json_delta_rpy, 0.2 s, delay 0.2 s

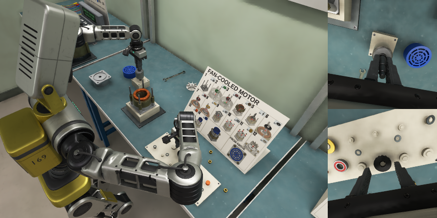R 408 -276 55, 0 0 -100, 0 100 0, 53. L 554 256 140, 0 0 -100, -1 100 0, 15. Base. Camera 23 -614 863, 43 53 -73, 77 -64 0

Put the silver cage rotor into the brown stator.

{"left": {"position": {"x": -1.6, "y": -2.2, "z": 38.6}, "grip": 0.00}}
